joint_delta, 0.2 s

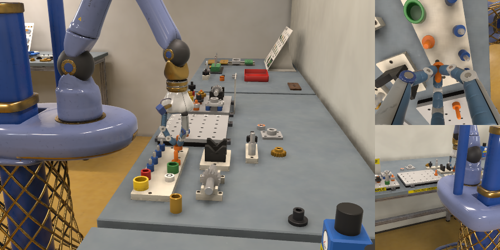R joints 2 20 -16 129 10 32 -156, 394 -97 54, 1 0 -100, -64 76 0, 6, tips 0 -9 147, 10 6 146, -11 7 147. Torso joints 530. Base. Camera 578 -1182 446, -14 94 -30, 99 14 -1

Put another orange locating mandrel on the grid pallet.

R493476493494484530514494t500512494i486493491m515489491 B500500500
